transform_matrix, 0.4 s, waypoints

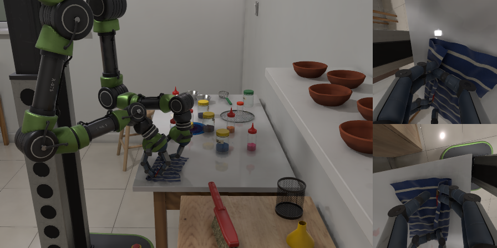R 298 -81 29, 1 0 -100, -100 5 -1, 17, tips 0 -18 146, 12 16 147, -12 17 147. L 311 49 25, -58 -5 -81, 81 -6 -58, 0, tips 0 4 142, 12 -5 144, -12 -5 144. Base. Camera 507 -1347 728, -7 93 -37, 100 7 -1
right matrix: -0.045 -0.999 0.007 0.298 -0.999 0.045 0.003 -0.081 -0.003 -0.007 -1.000 0.029; gripper: 0.017; thumb: 0.000 -0.018 0.146; index: 0.012 0.016 0.147; middle: -0.012 0.017 0.147
left matrix: 0.020 0.812 -0.583 0.311 0.997 -0.057 -0.045 0.049 -0.070 -0.581 -0.811 0.025; gripper: 0.000; thumb: 0.000 0.004 0.142; index: 0.012 -0.005 0.144; middle: -0.012 -0.005 0.144
base: 0.000 0.000 0.000

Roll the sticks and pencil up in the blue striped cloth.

right matrix: -0.045 -0.999 0.017 0.309 -0.999 0.045 0.005 -0.083 -0.005 -0.017 -1.000 0.028; thumb: 0.000 -0.017 0.146; middle: -0.012 0.016 0.147
left matrix: 0.019 0.805 -0.593 0.313 0.997 -0.057 -0.046 0.048 -0.071 -0.590 -0.804 0.025; thumb: 0.000 -0.009 0.134; index: 0.012 0.007 0.139; middle: -0.012 0.007 0.139
